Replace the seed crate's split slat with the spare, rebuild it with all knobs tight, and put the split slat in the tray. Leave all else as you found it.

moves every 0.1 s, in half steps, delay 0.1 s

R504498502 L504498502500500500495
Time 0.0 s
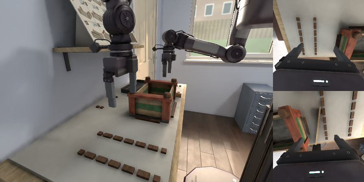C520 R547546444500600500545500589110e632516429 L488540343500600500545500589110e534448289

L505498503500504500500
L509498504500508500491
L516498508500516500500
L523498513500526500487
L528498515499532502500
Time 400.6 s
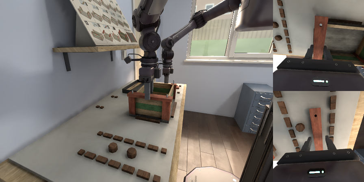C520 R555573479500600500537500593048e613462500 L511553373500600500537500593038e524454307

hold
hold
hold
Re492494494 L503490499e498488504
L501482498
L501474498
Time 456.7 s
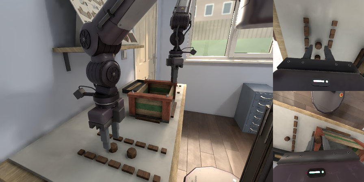C520 R550550419500600500499500400026e577426464 L478571329500600500537500593040e530456298

R502500501500574500500
R502500501500592500500e505530522
R502500501500600500500e506532520
R502500501500604500500e506534520
R502500501500604500500e506534520
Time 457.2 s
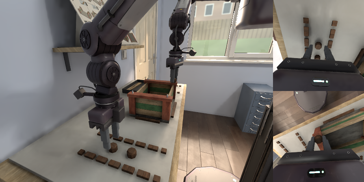C520 R550550419500600500428500431026e579433470 L478571329500600500537500593040e530456297

R502498501499602502500e508534517
R502498501499602502500e509534515
R502498501500602500500e508534512
R502498501500602500500e507532510
R500498500499602502500e507532508
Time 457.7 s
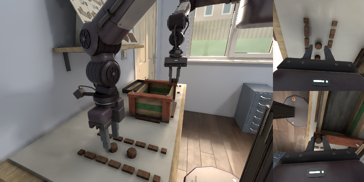C520 R550550419500600500402500521026e581442475 L478571329500600500537500593040e530456298

R500498500500604500500e507532508
R500498500500604500500e508530506
R502498501500602500500e506528505
R502498501500598500500e507526503
R502498501500580500500
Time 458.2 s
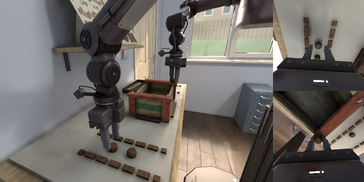C520 R550550419500600500463500593026e584451477 L478571329500600500537500593040e530456298

R502498501500558500500
R502498501502532501500
hold
hold
R502498501500498500515
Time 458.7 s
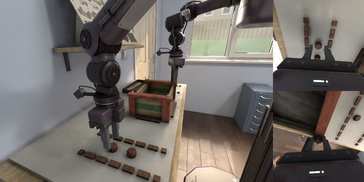C520 R550550419500600500500500600026e585455478 L478571329500600500537500593040e530456298

R502498501500498500512
hold
hold
hold
hold
R504500500500496500500
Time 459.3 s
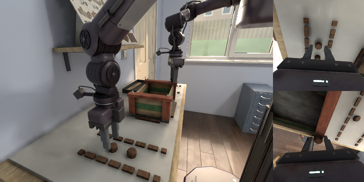C520 R550550419500600500499500600038e585455478 L478571329500600500537500593040e530456298

R502500501500478500500
R502500501499456502500
R504498502499430502500e492478494
R504498502500408500500e489470491
R502498501500398500500e488470488
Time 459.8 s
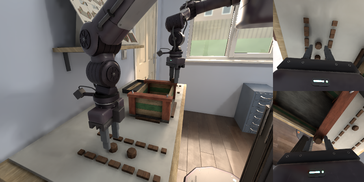C520 R550550419500600500467500594038e584452478 L478571329500600500537500593040e530456298

R504498500500396500500e488472488
R504498500500398500500e489472486
R503498499500398500500e491472487
R502498501499398502500e490470484
R504500502499398502500e491470487
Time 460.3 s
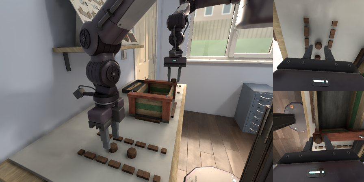C520 R550550419500600500403500525038e581444475 L478571329500600500537500593040e530456297

R503498503500398500500e490468482
R505500503500398500500e490470480
R504498500500398500500e491468481
R504498502500398500500e491468476
R504498502500398500500e491470476
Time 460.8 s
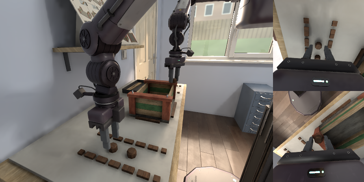C520 R550550419500600500425500434038e579435471 L478571329500600500537500593040e530456298

R502496501500400500500e492470474
R502498501499418502500e493476477
R504500500500442500500e495484482
R504498502500470500500
hold
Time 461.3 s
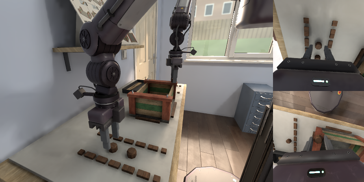C520 R550550419500600500497500400038e577427465 L478571329500600500537500593040e530456298

hold
hold
R503500499500500500462
hold
hold
